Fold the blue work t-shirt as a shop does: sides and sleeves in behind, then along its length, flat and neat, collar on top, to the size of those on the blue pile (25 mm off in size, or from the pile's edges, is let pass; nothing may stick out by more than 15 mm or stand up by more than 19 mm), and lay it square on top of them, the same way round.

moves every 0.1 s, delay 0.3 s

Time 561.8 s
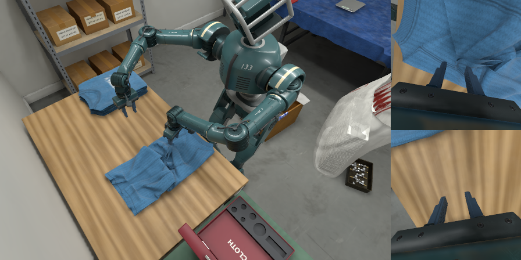C552 R418736460502600497424500435040e443670531 L474751429489599507444500417040e537679382

hold
hold
hold
hold
hold
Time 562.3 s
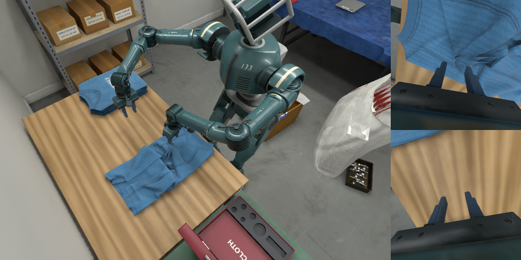C552 R418736460502600497424500435040e443670531 L474747428490599507443500418040e538676381

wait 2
R500500491500500501500 L501495487498503499500
R500500483 L501489473497505499500
R501500479500500502500 L501486467497505499500
R500500479 L502487467498504499500
R500500480499500502500 L502487468498504499500
R500500479499500502500 L501487467497505499500
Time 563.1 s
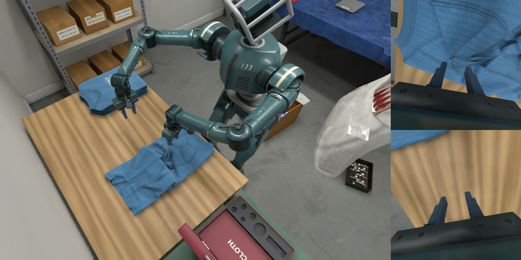C552 R418736456501600497424499435040e443670528 L474745422491599505440499420040e540675379

R502499475499500502500 L498489464497505500500
R505499472499500502500 L496493461497504500500
R506500470499500502500 L495495460497504500500
R506500470499500503500 L495494460497504501500
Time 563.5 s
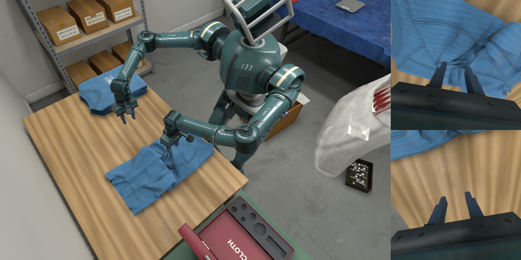C552 R418736447499600497424497435040e443670520 L475739408493600502435497424040e544671375

R506499470499501503500 L494494459497505501500
R507499469499500502500 L494495460497505500500
R507499466498500502500 L490497463496504500500
R509500464498500503500 L486499466496503501500
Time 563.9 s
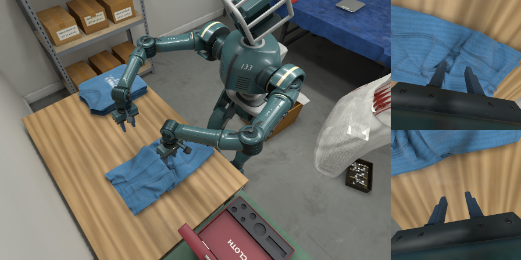C552 R420735435495600496424494435040e444671509 L472736391492600499430493429040e548670372

R510500463498500503500 L484501467496503501500
R509500466498500503500 L485501469496503501500
R505499479498500502500 L491500481
R502499493
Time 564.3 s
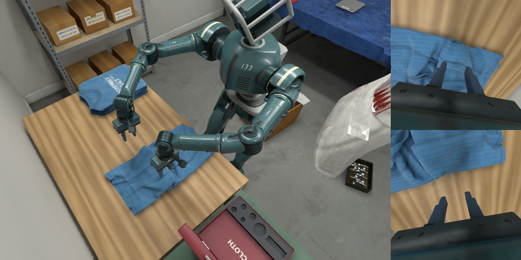C552 R423735420492599493424490436040e447671496 L468735375491599494426489434040e546670373

L499500500499500501500
R500500500
hold
B502500500
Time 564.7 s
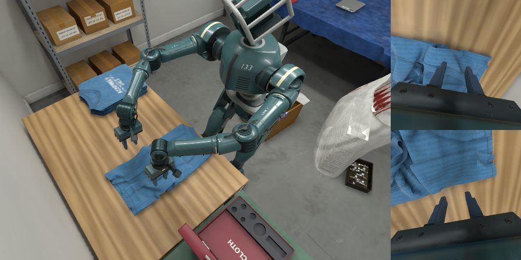C552 R425735411489599492424486436040e450672488 L463735366490599491424487436040e543671376

B510500500
B524500500
B539500500
B549500500
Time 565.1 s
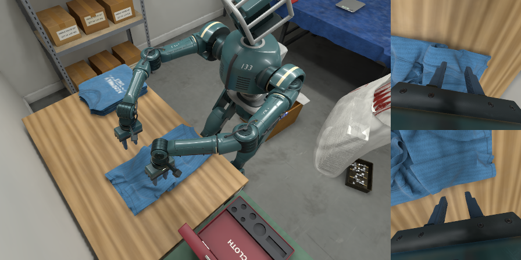C552 R425735410489599491424486436040e450672488 L463735366489599491424486437040e543671376

B551500500
B544500500
B530500500
B513500500
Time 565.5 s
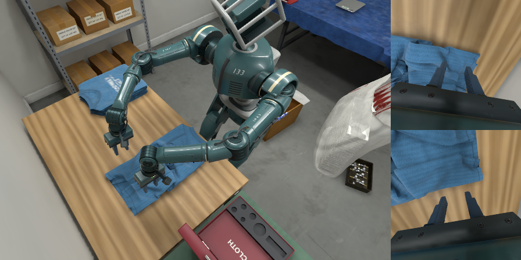C552 R414735401489599491424486436040e439672478 L452735356489599490424486436040e532671366

hold
hold
hold
hold
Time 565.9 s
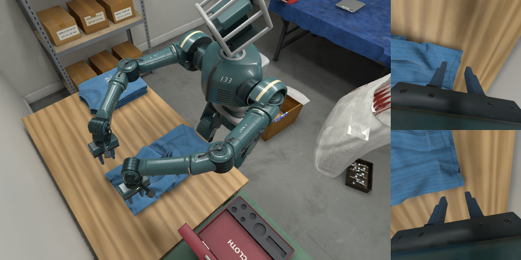C552 R403735392489599491424486436040e428672469 L441736347490599491424486436040e521671357

hold
hold
R498512496498500500492 L496512499500500502492
R496525491495500501500 L491525497500500505500
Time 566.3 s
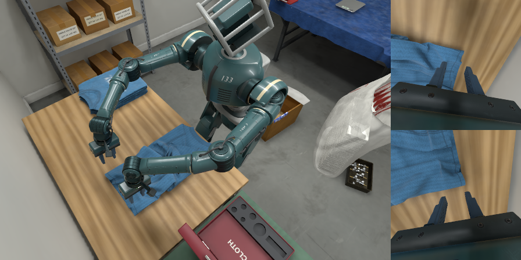C552 R404735392489599491424486436040e429672470 L442735348489599491424486436040e521671357

R496531489494499501500 L489531496500500506500
R496529489494499501500 L490529496500500506500
R497526492 L492526498
R499524494498500501500 L494523500499501502500
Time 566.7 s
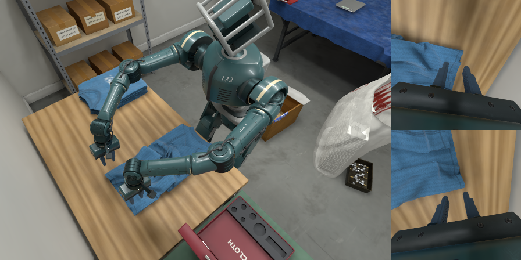C552 R403740391489599488424483437032e429675469 L440740347486599491425483437032e521674358

R499523494 L495522501
R499522495499500501500 L497521500499500501500
R500519496 L498517500
R500515499 L499512499
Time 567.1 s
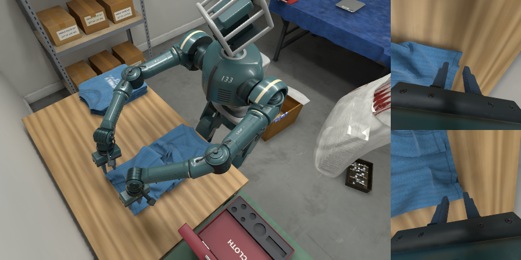C552 R402752387487598482425479437032e431681467 L436752346480598491425479437032e519681361

R500507500 L500507500
hold
hold
R500500500
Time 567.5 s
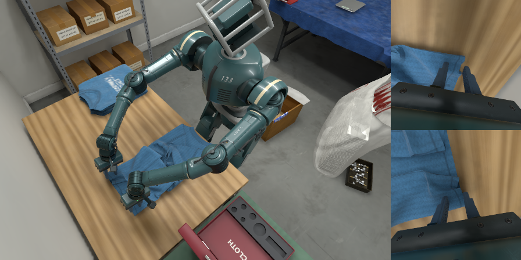C552 R401760385487597481426478437032e434686464 L435759346480597490425478437032e517685364

hold
hold
L500499500
R501501500
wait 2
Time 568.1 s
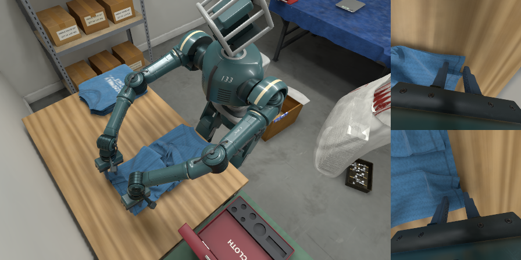C552 R401761386487597481426478437032e434686464 L435760346479597490425478437032e517685364

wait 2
R500501500 L500502501
R500502500 L500503501
R500503500 L500503500
R500503500 L500503500
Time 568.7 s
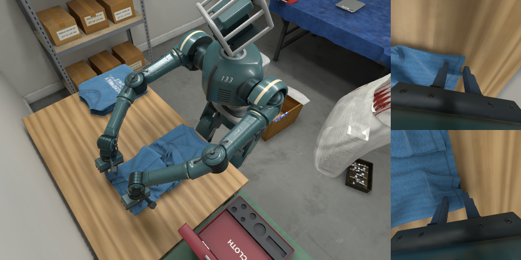C552 R402761386487597481426478437032e434686464 L435760346479597490425478437032e517685363

R500503500 L500503500
R500503500 L500503500
R500503500 L501503500
L501503500
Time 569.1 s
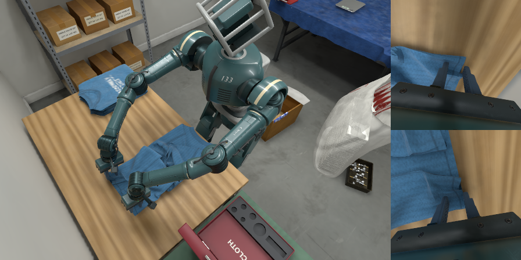C552 R402762386487597481426478437032e434687464 L435761346479597490425478437032e517686364

R499502500 L500503500
hold
R500503500 L500503500
hold
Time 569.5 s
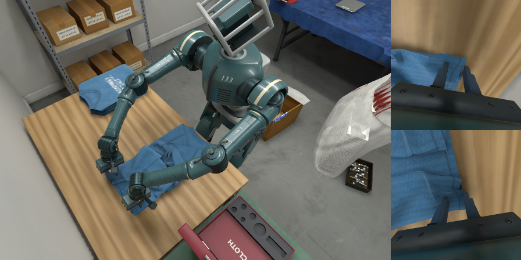C552 R402763386487597481426478437032e434687463 L435762346479597490425477437032e517686364

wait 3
R501503502501500499500 L502503501501500499500
R503504504503500498500 L505504503502499497500
R505504505505500497500 L506504505503499495500
R507504506505500497497 L507504506503500495497
R508504506505500496500 L507504507503500495500
